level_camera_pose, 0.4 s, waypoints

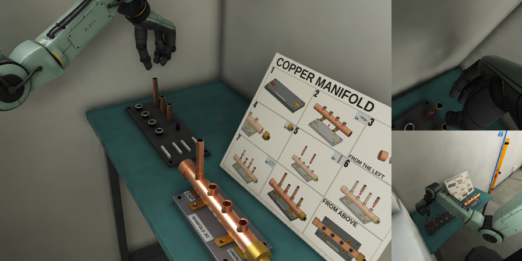R -116 479 1104, 0 100 -1, 61 1 79, 25, tips 20 34 148, 31 78 150, 8 79 149, -13 48 80. Base. Camera 641, 0 54 84, 100 0 0
R471620526500600499561501579025t500500500i500500500m500500500r500500500 B500500500

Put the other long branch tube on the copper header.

R470629530500600500561500579025r500500499
